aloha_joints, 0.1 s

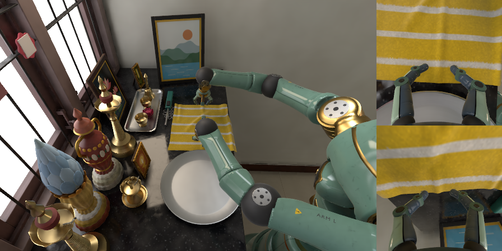R joints 51 66 -38 78 56 -98 1, 396 -466 33, 2 -26 -97, 100 1 2, 30, tips 0 -21 97, 0 20 97. L joints 81 -19 -86 50 -93 61 -113, 394 -261 32, 2 -50 -86, -100 -1 -2, 30, tips 0 21 96, 0 -20 97. Torso joints 462. Camera 421 257 644, 4 -69 -72, -100 -4 -1
[1.420, -0.338, -1.498, 0.875, -1.617, 1.058, -1.975, 0.36, 0.000, 0.021, 0.096, 0.000, -0.020, 0.097, 0.893, 1.150, -0.668, 1.364, 0.985, -1.718, 0.013, 0.36, 0.000, -0.021, 0.097, 0.000, 0.020, 0.097, 0.462]

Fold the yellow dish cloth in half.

[1.382, -0.355, -1.507, 0.825, -1.613, 1.040, -2.015, 0.36, 0.000, 0.021, 0.096, 0.000, -0.020, 0.097, 0.866, 1.134, -0.679, 1.341, 0.972, -1.689, 0.016, 0.37, 0.000, -0.022, 0.097, 0.000, 0.021, 0.097, 0.462]
